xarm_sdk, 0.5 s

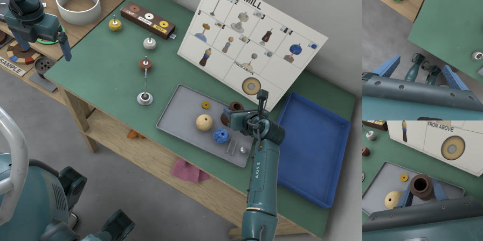R 653 -246 67, 48 52 -71, 73 -68 -1, 45. L 382 268 172, 0 0 -100, 42 -91 0, 110. Base. Camera 161 -258 762, 44 16 -88, 59 -80 15
right.set_servo_cartesian([653.1, -245.9, 66.7, -179.5, -44.8, 46.5])
right.set_gripper_position(349)
left.set_servo_cartesian([381.7, 267.8, 172.5, -180.0, 0.2, 24.9])
left.set_gripper_position(850)
base.move(0.0, 0.0, 0.0)

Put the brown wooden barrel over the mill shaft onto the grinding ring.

right.set_servo_cartesian([629.6, -196.0, 154.1, -180.0, -44.9, 49.0])
right.set_gripper_position(275)
left.set_servo_cartesian([381.7, 267.9, 172.5, -180.0, 0.2, 24.9])
